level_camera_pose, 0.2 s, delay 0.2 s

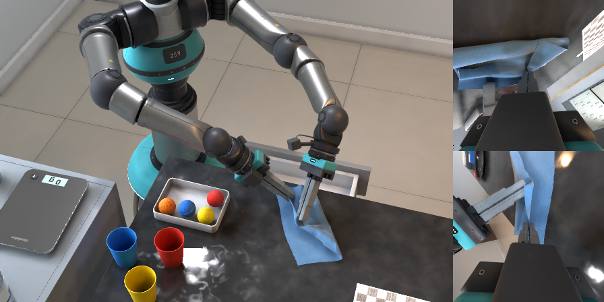R 110 1143 942, 73 67 -13, -68 73 -8, 2. L 138 1131 871, -32 70 -63, 49 -45 -75, 2. Camera 1923, -2 72 69, 100 3 0
R528786486573567487432573492002 L534783468468570437549455425002

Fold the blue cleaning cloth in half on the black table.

R527786486573568488431572492000 L534783468467570437549456425000
